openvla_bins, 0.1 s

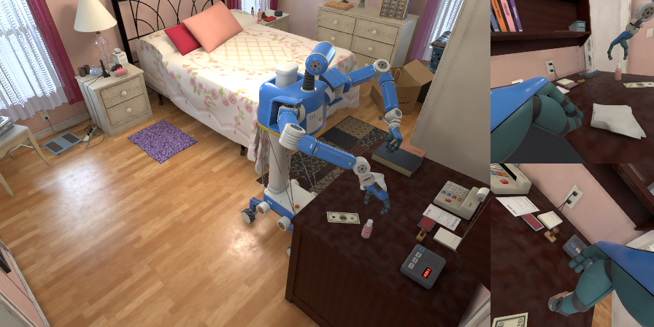R 595 194 1488, 4 76 65, 76 41 -51, 66, tips 15 6 125, 21 87 126, 4 87 126. L 813 -76 1844, -45 88 17, -39 -36 85, 0, tips 13 -40 123, 22 -48 125, 4 -49 125. Base. Camera 2121, -2 -75 -66

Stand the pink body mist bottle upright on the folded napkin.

122 138 121 129 132 133 175 128 128 128 128 128 128 128 128 128 128 128 128 128 128 128 0 128 128 128 128 128 128 128 128 128 128 128 128
